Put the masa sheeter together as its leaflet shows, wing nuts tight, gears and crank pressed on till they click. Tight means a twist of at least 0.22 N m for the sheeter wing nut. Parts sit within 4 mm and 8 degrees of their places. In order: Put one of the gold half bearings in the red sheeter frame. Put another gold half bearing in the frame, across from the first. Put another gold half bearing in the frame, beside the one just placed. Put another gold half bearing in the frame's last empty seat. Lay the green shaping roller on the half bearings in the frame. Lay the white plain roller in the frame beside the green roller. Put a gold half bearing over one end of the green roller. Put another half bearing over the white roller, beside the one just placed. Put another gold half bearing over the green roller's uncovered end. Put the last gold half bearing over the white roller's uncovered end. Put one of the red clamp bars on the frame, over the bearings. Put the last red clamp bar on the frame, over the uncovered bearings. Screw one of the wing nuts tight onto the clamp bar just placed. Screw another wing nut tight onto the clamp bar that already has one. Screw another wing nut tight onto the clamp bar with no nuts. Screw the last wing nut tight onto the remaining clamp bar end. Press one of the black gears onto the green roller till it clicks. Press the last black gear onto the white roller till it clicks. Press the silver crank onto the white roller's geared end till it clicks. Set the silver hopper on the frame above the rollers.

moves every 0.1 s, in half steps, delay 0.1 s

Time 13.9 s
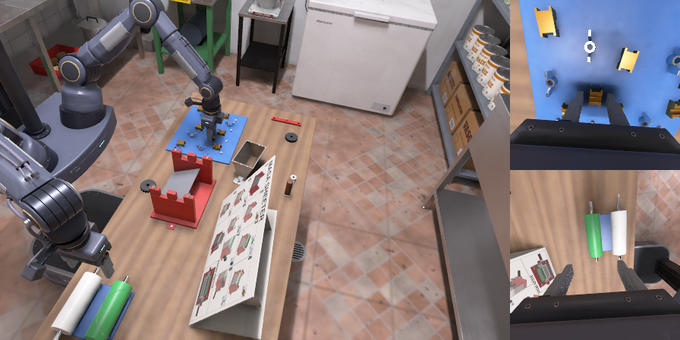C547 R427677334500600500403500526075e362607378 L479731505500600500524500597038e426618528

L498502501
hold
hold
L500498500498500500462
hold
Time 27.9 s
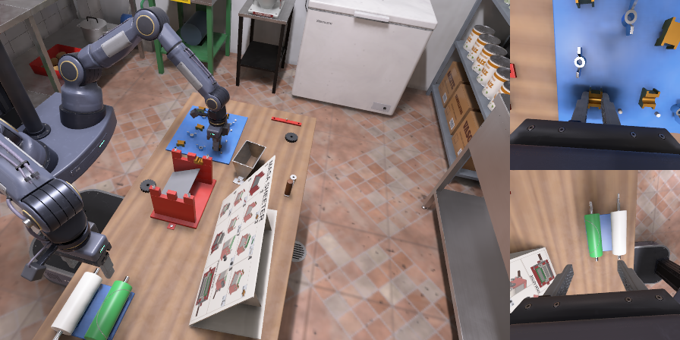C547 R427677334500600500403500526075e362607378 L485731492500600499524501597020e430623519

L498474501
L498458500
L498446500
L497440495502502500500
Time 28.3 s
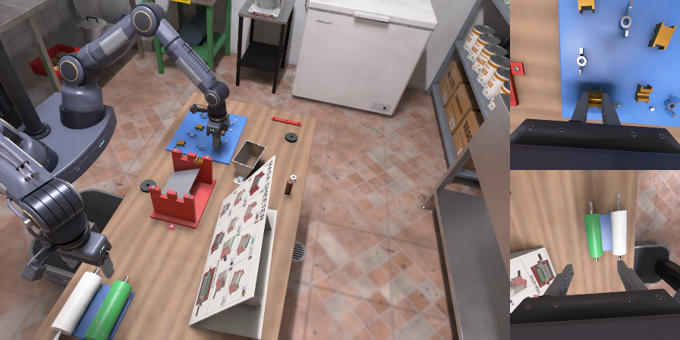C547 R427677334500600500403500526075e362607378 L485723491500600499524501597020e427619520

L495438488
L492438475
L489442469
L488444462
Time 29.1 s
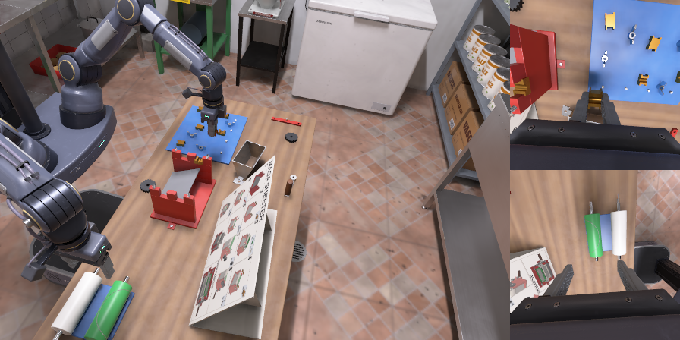C547 R427677334500600500403500526075e362607378 L481699478499600500525500597020e419610515

L487452458
L486460456
L483470449
L481484442
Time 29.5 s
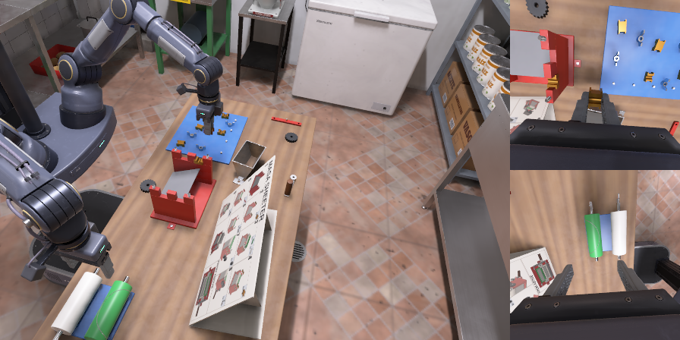C547 R427677334500600500403500526075e362607378 L479690467499600500525500597020e417609511

L480494438
L480498436
L480500436
L481500434
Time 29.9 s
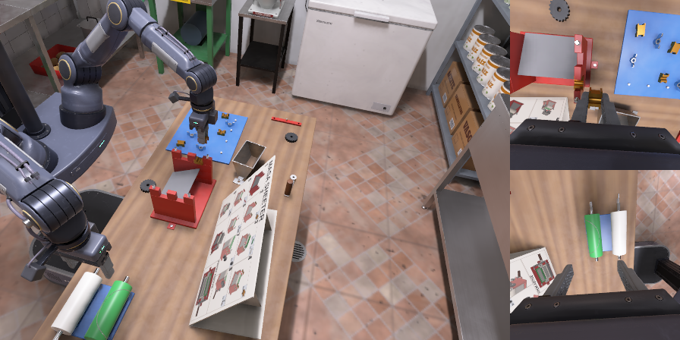C547 R427677334500600500403500526075e362607378 L475690453499600501525500597020e417611502

L481498434499500498500
L481498434
L479498435
L480498436
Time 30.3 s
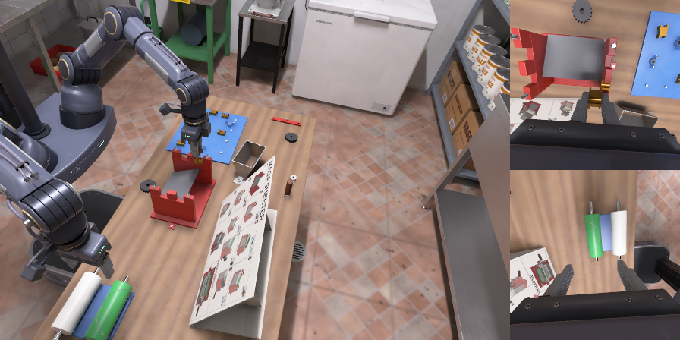C547 R427677334500600500403500526075e362607379 L471690438500600500524500597020e417614493

L480496436
L480496436
L480496436
L480498436
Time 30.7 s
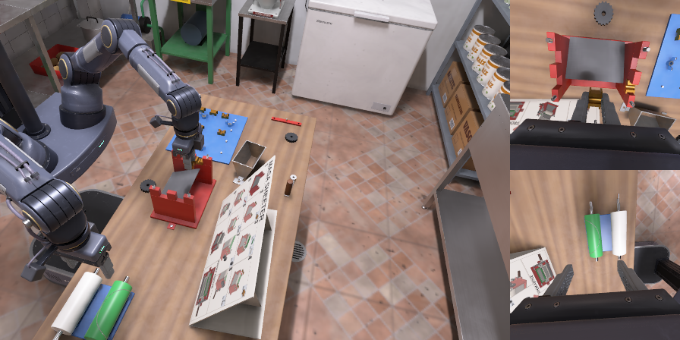C547 R427677334500600500403500526075e362607379 L467689423500600500525500597020e416620482

L482502438
L482510444
L485518451
L488526464
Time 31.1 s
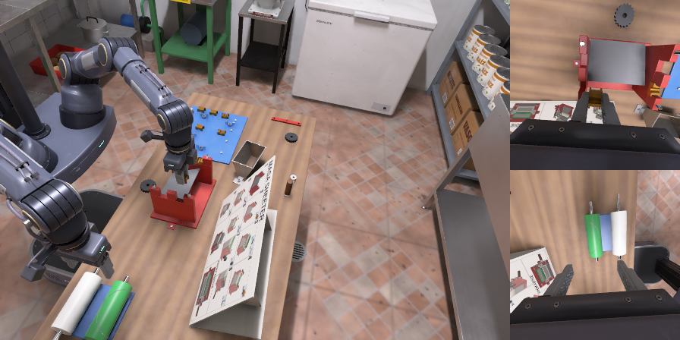C547 R427677334500600500403500526075e362607379 L464692411500600500525500597020e415629472

L490528475
L493524486
L494518492
L496510499
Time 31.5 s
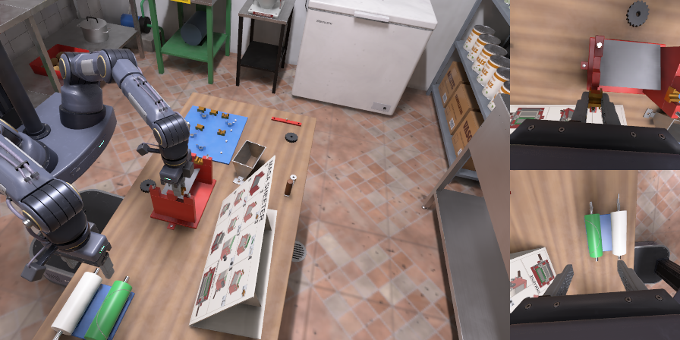C547 R427677334500600500403500526075e362607379 L463697406500600500525500597020e415633469

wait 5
L499498504
hold
hold
L499498504
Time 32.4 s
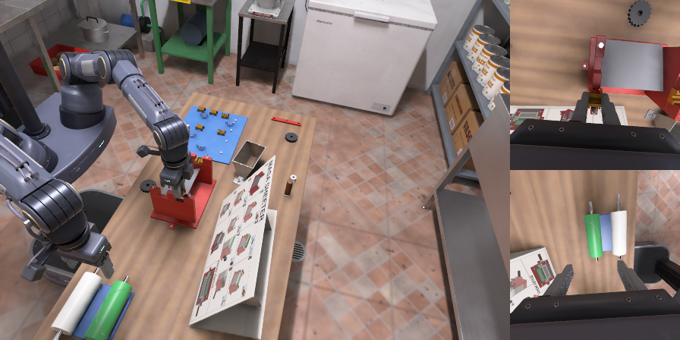C547 R427677334500600500403500526075e362607379 L463698406500600500525500597020e415633469

L499498506500498502500
L499500506
hold
L497502503
L499506504
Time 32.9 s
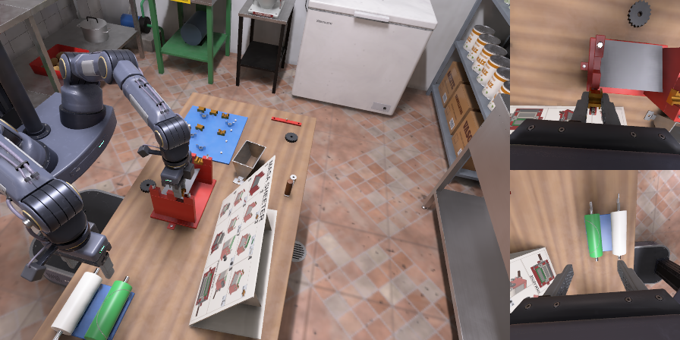C547 R427677334500600500403500526075e362607379 L463698407499600500524500597020e415633469

L499508504
L500508502
L499510504
L499510504
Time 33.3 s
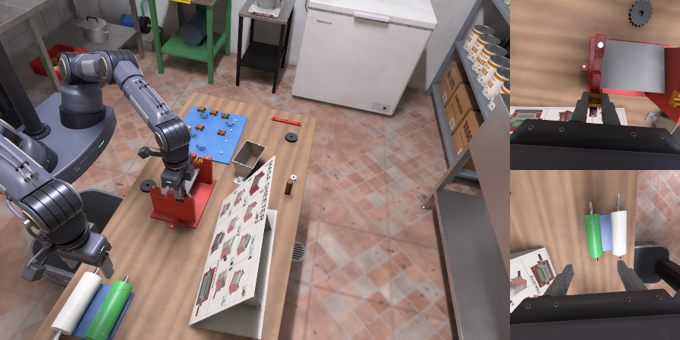C547 R427677334500600500403500526075e362607379 L463700407499600500524500597020e415634469

L499508504
L499508504
L499508504
L499510504
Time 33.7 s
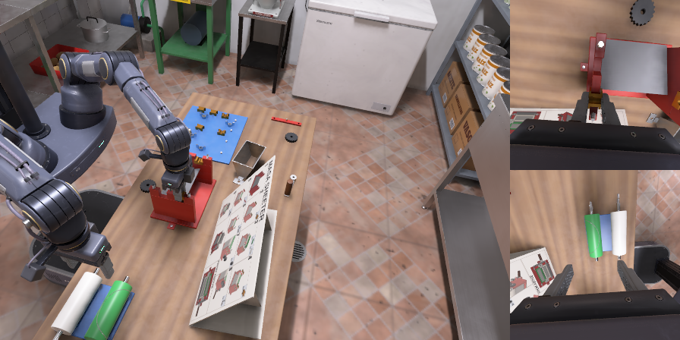C547 R427677334500600500403500526075e362607379 L463702407499600500524500597020e416634469

L499510504
L499508504
L499508504
L499508504
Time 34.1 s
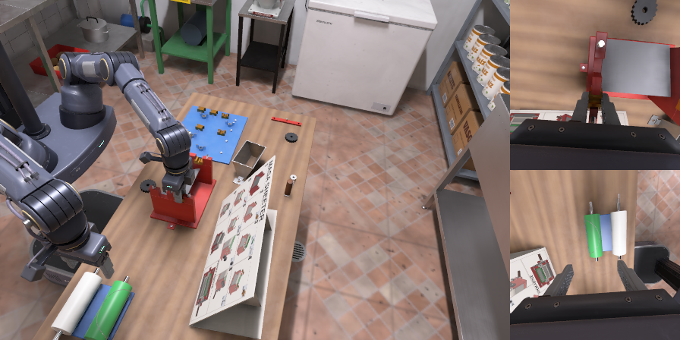C547 R427677334500600500403500526075e362607379 L463704407499600500524500597020e416635469

L499510504
L499508504
L499506504
hold
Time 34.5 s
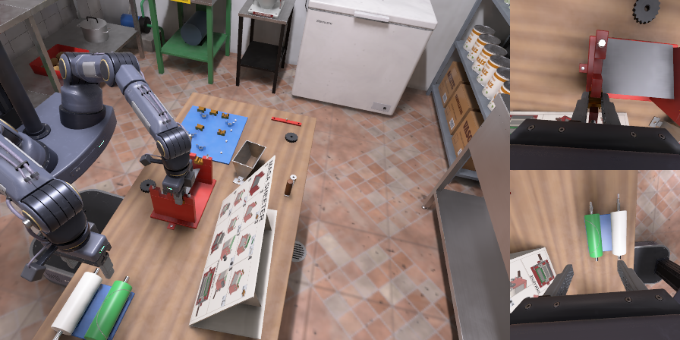C547 R427677334500600500403500526075e362607379 L463706407499600500524500597020e416635469

hold
L500498502
hold
hold
hold
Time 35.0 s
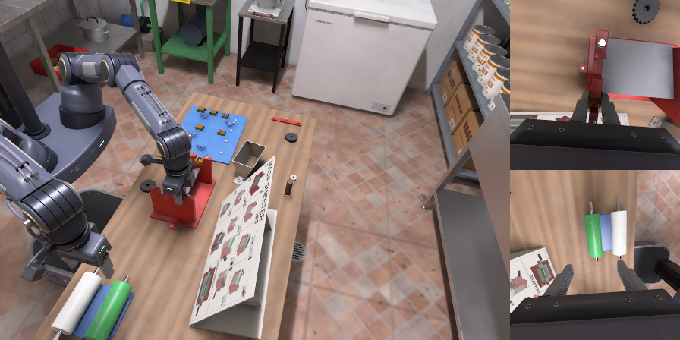C547 R427677334500600500403500526075e362607379 L463706407499600500524500597020e416636469

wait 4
L499498504500500500517
hold
hold
hold
L498498501
hold
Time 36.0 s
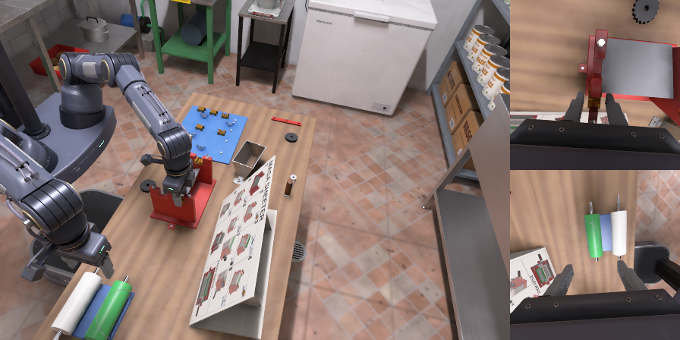C547 R427677334500600500403500526075e362607379 L463706407499600500524500597037e416636469

hold
hold
L499488504
L499476504
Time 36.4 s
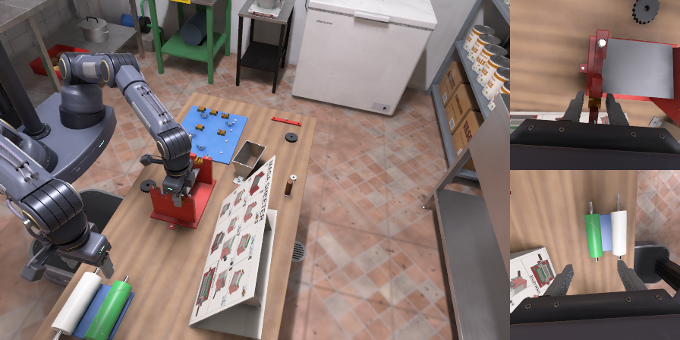C547 R427677334500600500403500526075e362607379 L463706407499600500524500597037e416635469

L499456504
L499446506
L501444515
L504450528
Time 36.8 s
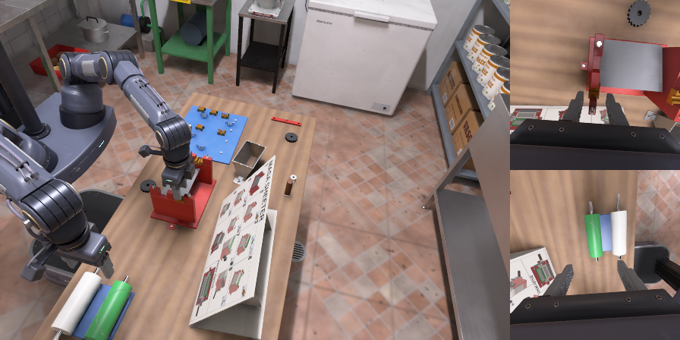C547 R427677334500600500403500526075e362607379 L463696408499600500524500597037e415632470

L510464546
L512482561
L516494572500498500500
L517498576
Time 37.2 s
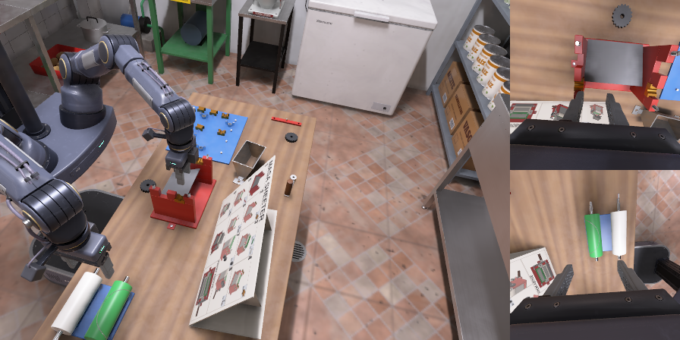C547 R427677334500600500403500526075e362607379 L466691419499600500523500597037e416623479

L517500576
L519500576
L519500576
L517500576
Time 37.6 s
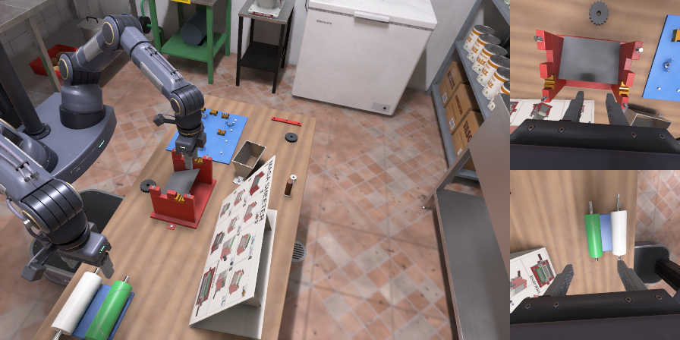C547 R427677334500600500403500526075e362607378 L470691435499600500523500597037e417616491

L516500578500498500500
L516502578
L518502578
L519502576
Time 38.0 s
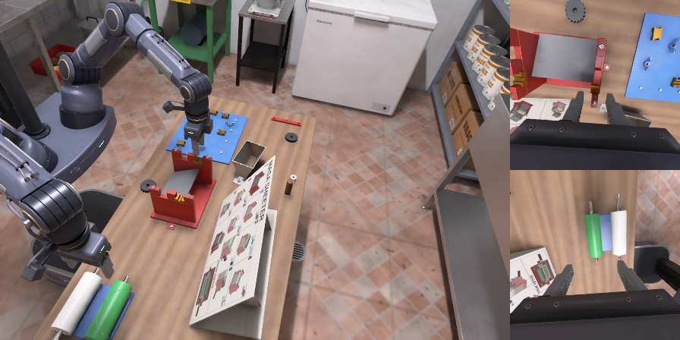C547 R427677334500600500403500526075e362607378 L474692452499600500522500597037e417611501

L517502574
L519502575
L519500575
L519500576500498500500
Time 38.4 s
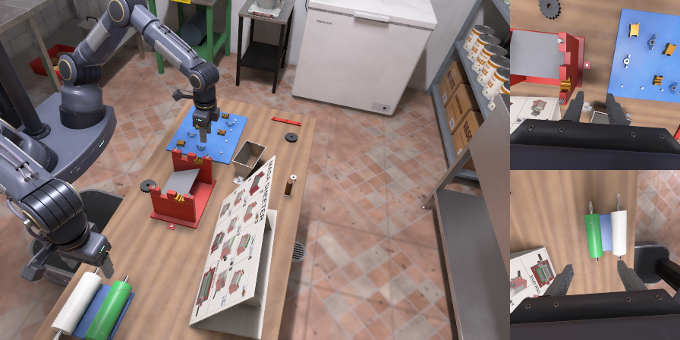C547 R427677334500600500403500526075e362607378 L478692468499600500522500598037e417609510

L517500576
L517502576
L517506574
L516512572
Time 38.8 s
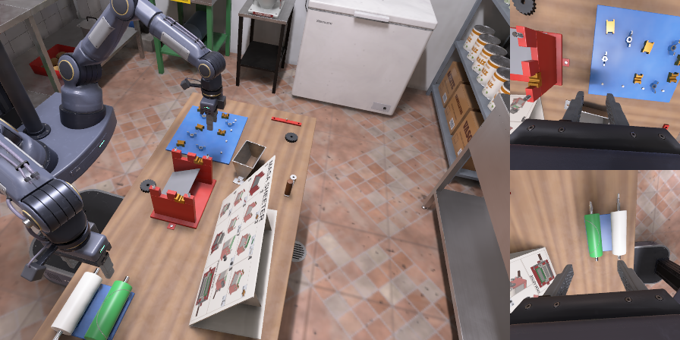C547 R427677334500600500403500526075e362607378 L482693483499600500521500598037e417608518

L513524567
L512534562
L509544558
L509548556
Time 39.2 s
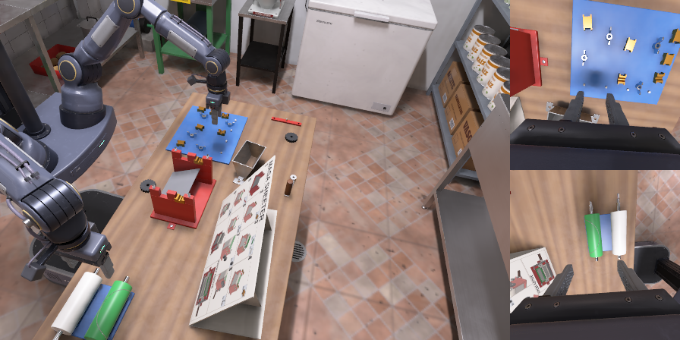C547 R427677334500600500403500526075e362607378 L485701497499600500521500598037e419609524

L507550557
L507552557
L505554555
L505556548
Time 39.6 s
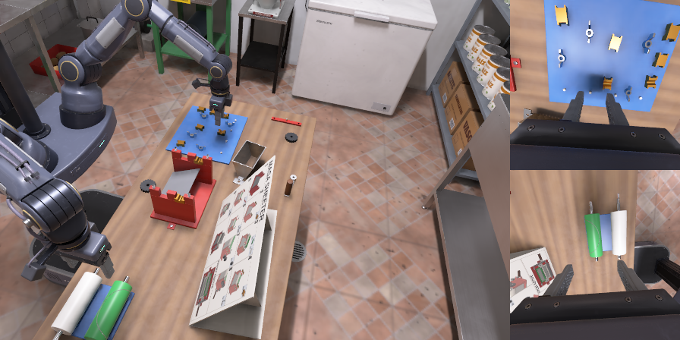C547 R427677334500600500403500526075e362607378 L487712509499600500521500598037e422613529

L504558536
L503562523
L501556513
L501548506
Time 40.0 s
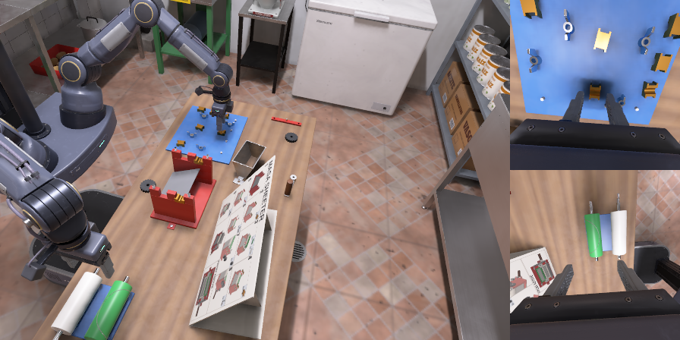C547 R427677334500600500403500526075e362607378 L487725514499600500521500598037e427619530

L500536502
L498526500
L498512500
hold
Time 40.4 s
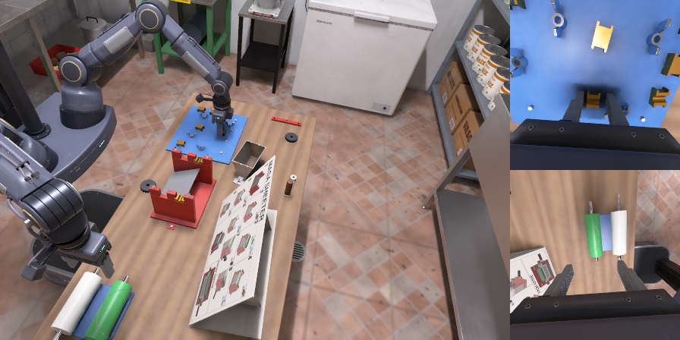C547 R427677334500600500403500526075e362607378 L487731515499600500521500598037e429622530

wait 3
L498498500
hold
L498498500
hold
hold
L498498500500500498463
hold
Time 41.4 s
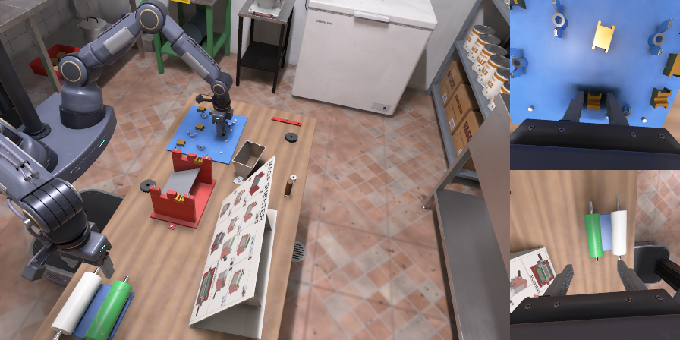C547 R427677334500600500403500526075e362607378 L487731514500600500521500598037e429622529

hold
L500500502
hold
hold
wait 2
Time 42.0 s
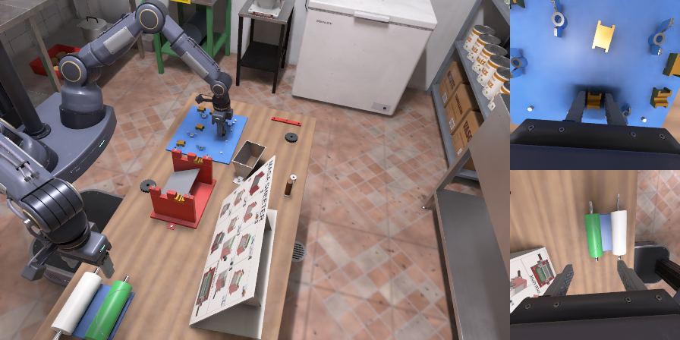C547 R427677334500600500403500526075e362607378 L488731514500600500521500598021e429622529

hold
hold
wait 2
L498486500
L498472500
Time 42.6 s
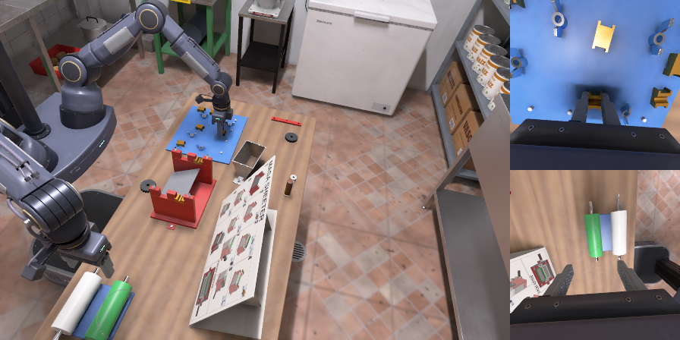C547 R427677334500600500403500526075e362607378 L488730514500600500521500598021e429621529

L498456500500502500500
L499444498500504500500
L495438488
L489440479500502500500
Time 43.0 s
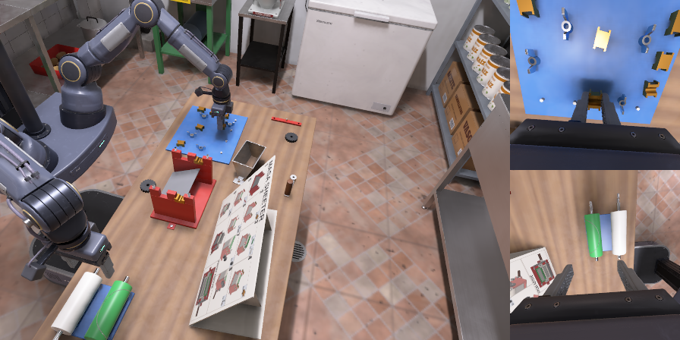C547 R427677334500600500403500526075e362607378 L487720513500600500523500597021e425616530

L480446462
L474454453
L472458446
L470458444
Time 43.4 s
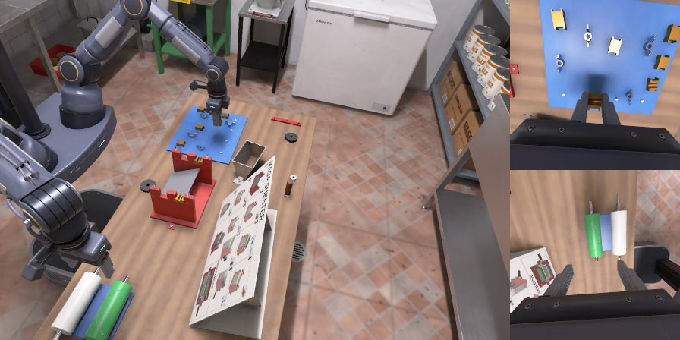C547 R427677334500600500403500526075e362607378 L483709503500600500524500597021e419610526

L470458444
L470460444
L470458444
L468458445
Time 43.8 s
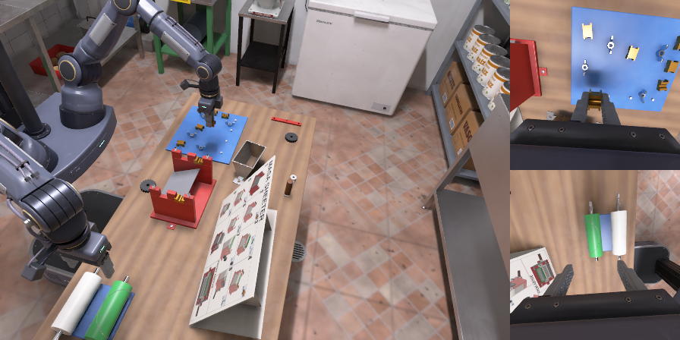C547 R427677334500600500403500526075e362607378 L477701491500600500524500597021e414605522

L470458445
L470460444
L473466442
L473472440
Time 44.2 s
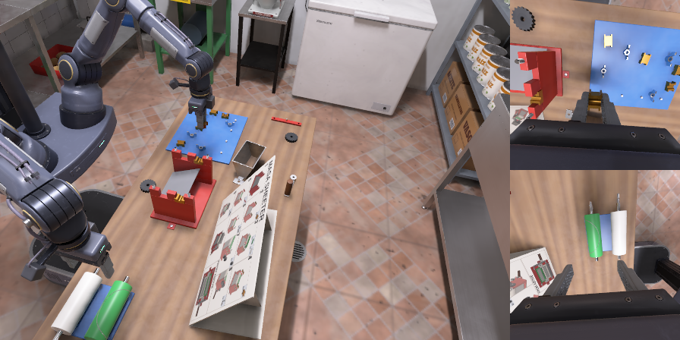C547 R427677334500600500403500526075e362607378 L471692478500600500524500597021e410602518

L474482436
L477490435
L477494431
L477496431
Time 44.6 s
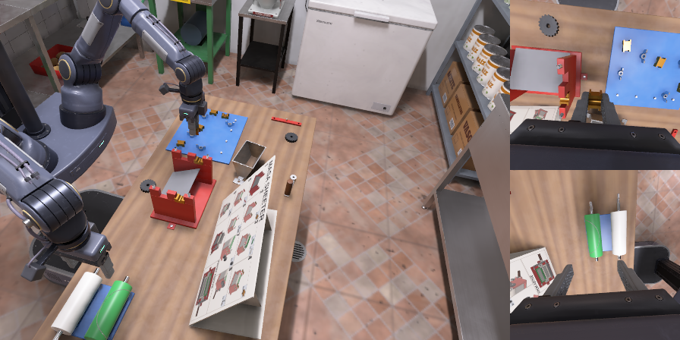C547 R427677334500600500403500526075e362607378 L466690463500600500524500597021e410603511

L477498431
L477498431
L476498430e507516461
L476496430
